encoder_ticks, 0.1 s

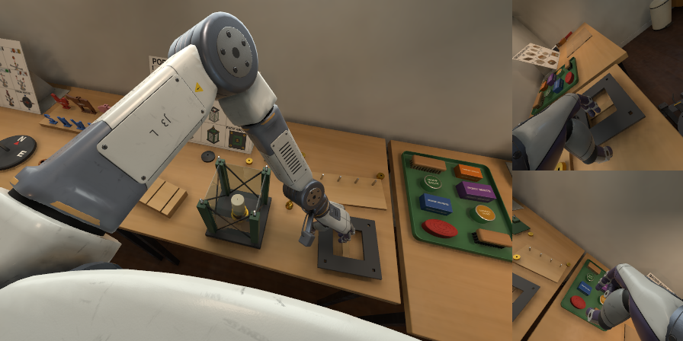R joints 87 101 -77 131 76 -66 35, 416 -407 1107, 0 0 -100, 100 -2 0, 22, tips 15 21 124, 15 73 125, 6 43 74, -10 40 66, -21 40 59. L joints 98 -11 -146 96 158 9 -52, 381 -130 819, 0 0 -100, -5 100 0, 66, tips 15 -6 124, 24 -87 125, 6 -87 125, -10 -40 66, -21 -39 60. Torso joints 753. Base. Head 14 55. Camera 120 17 1454, 56 14 -82, 24 -97 0
3036,3193,1169,3533,2917,1303,2445,22,15,21,124,15,73,125,6,43,74,-10,40,66,-21,40,59,3164,1917,385,3138,3845,2145,1462,66,15,-6,124,24,-87,125,6,-87,125,-10,-40,66,-21,-39,60,753,0,0,2048,2204,2674

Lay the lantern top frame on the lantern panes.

3036,3192,1169,3533,2916,1302,2445,22,15,21,124,15,73,125,6,44,74,-10,40,65,-21,40,60,3156,1916,384,3131,3842,2145,1463,66,15,-6,124,24,-87,125,6,-87,125,-10,-40,66,-21,-39,60,753,0,0,2048,2205,2674
